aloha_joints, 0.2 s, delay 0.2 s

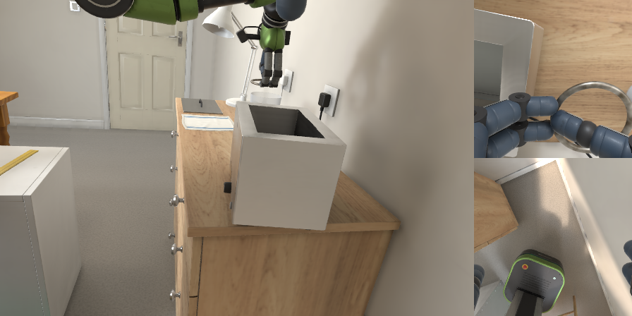R joints -22 43 69 43 -107 97, 639 80 358, 8 4 -100, 47 -88 0, 126, tips 0 -75 146, 12 74 147, -12 74 147. L joints 52 15 91 -40 -94 -107, 334 654 215, 1 3 -100, -66 75 1, 0, tips 0 7 127, 12 -5 131, -12 -6 130. Torso joints 792. Camera 692 -42 333, -48 79 -37, 83 55 11
[0.900, 0.263, 1.586, -0.695, -1.644, -1.864, 0.00, 0.000, 0.007, 0.127, 0.012, -0.005, 0.131, -0.012, -0.006, 0.130, -0.379, 0.755, 1.207, 0.743, -1.872, 1.686, 1.00, 0.000, -0.075, 0.146, 0.012, 0.074, 0.147, -0.012, 0.074, 0.147, 0.792]

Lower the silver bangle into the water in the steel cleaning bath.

[0.693, 0.347, 1.498, -0.647, -1.835, -1.892, 0.00, 0.000, -0.005, 0.119, 0.012, 0.008, 0.121, -0.012, 0.007, 0.122, -0.379, 0.754, 1.210, 0.743, -1.873, 1.687, 1.00, 0.000, -0.075, 0.146, 0.012, 0.074, 0.147, -0.012, 0.074, 0.147, 0.792]
